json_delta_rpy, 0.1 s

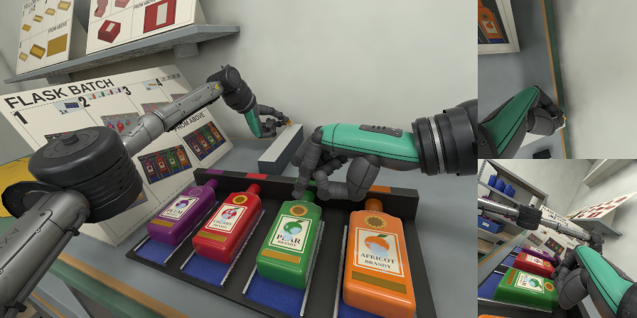R 500 112 87, -8 62 -78, 21 78 59, 0, tips 21 44 80, 17 48 125, 6 44 75, -10 40 67, -22 39 60. L 847 243 76, 64 -71 -29, -13 -48 87, 0, tips 15 -41 124, 16 -53 125, 6 -44 69, -10 -41 61, -21 -40 55. Base. Head 29 7. Camera 246 44 270, 77 47 -42, 45 -88 -17

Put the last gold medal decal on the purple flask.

{}
